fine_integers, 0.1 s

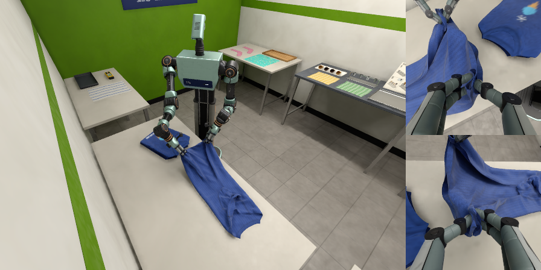R 589 17 962, -12 52 -85, 74 62 27, 0, tips 0 -7 142, 12 7 144, -12 11 145. L 442 141 962, 33 -45 -83, -92 -37 -17, 1, tips 0 9 143, 12 -9 145, -12 -10 145. Base. Camera 1402 357 1895, -72 -18 -67, -24 97 0
58931,1651,96206,-10680,-25208,-6359,0,0,-747,14188,1151,691,14410,-1152,1150,14506,44249,14121,96170,23113,-16511,8246,90,0,863,14331,1151,-906,14523,-1152,-968,14513,0,0,0

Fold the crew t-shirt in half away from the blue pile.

58881,1531,96229,-10685,-25204,-6347,0,0,1325,12972,1152,-879,13566,-1152,-849,13571,44210,14020,96193,23112,-16505,8239,0,0,28,13959,1152,-177,14238,-1151,-247,14223,1004,1109,-1
